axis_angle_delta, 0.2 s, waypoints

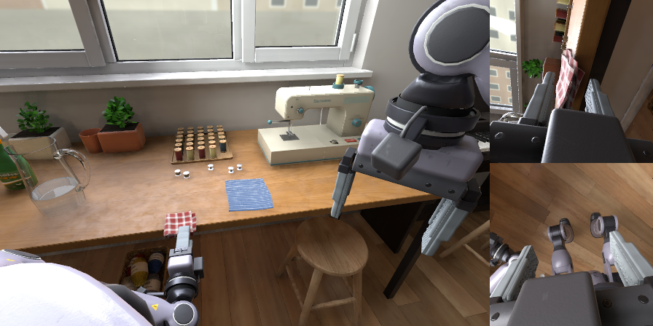R 403 27 1015, 0 0 -100, 0 -100 0, 94. L 377 410 751, 71 70 -4, -3 -3 -100, 42. Camera 132 51 1230, 70 49 -52, 57 -82 0

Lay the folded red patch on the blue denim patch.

left position: 0.4 0.4 -0.1; rotation: -0.52 0.82 0.25 0.1
